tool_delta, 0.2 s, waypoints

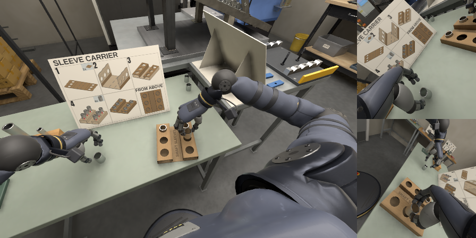R 38 453 316, 0 100 0, -97 0 -23, 22, tips 15 29 124, 24 66 125, 6 65 125, -10 43 56, -22 42 51. L -301 462 233, 0 100 0, -11 0 -99, 48, tips 15 -15 124, 24 -78 126, 6 -78 125, -10 -40 66, -22 -39 60. Base. Camera 534, 0 77 64, 100 0 0

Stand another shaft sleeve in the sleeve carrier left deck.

R500499513500500499485t502515496i499492498m499493498r500500501l500500500 L500501520500500500495t501495500i500503500m500502500r500500499l500500500 B500500500
